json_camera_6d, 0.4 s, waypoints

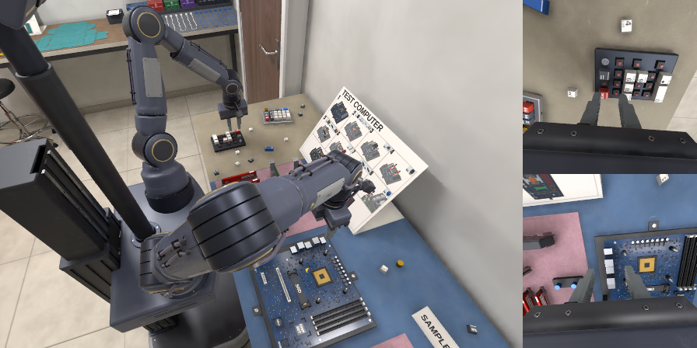R 171 140 728, 3 67 74, 31 70 -64, 47. L -114 -201 1138, -2 57 82, -96 23 -18, 28. Base. Camera 770, -2 -67 -74
{"right": {"position": [0.171, 0.140, 0.728], "rotation": [0.951, -0.245, 0.188, 0.308, 0.703, -0.641], "gripper": 0.047}, "left": {"position": [-0.114, -0.201, 1.138], "rotation": [0.290, 0.792, -0.537, -0.957, 0.231, -0.176], "gripper": 0.028}, "base": [0.000, 0.000, 0.000]}

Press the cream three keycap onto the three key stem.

{"right": {"position": [0.171, 0.140, 0.729], "rotation": [0.951, -0.246, 0.187, 0.308, 0.701, -0.644], "gripper": 0.047}, "left": {"position": [-0.051, -0.228, 1.174], "rotation": [0.188, 0.596, -0.781, -0.980, 0.164, -0.111], "gripper": 0.028}, "base": [0.000, 0.000, 0.000]}
